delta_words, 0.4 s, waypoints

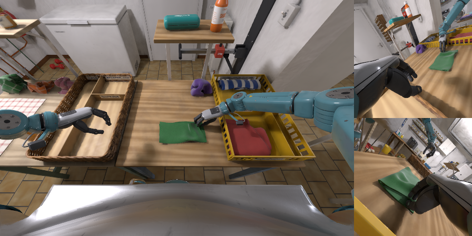R 130 562 318, -31 95 -4, -94 -32 -11, 10, tips 16 37 122, 21 61 124, 4 63 124. L -294 420 226, 40 92 -2, -50 20 -84, 25, tips 15 -27 124, 21 -67 126, 4 -67 126. Base. Head 0 57. Camera 582, 0 84 54, 100 0 0

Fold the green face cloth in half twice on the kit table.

R left 7 up 2 near 1 tipleft 1 open 13t499490502i500505501m500503501 L right 0 close 1t500499500i500500500m500501500 B500500500
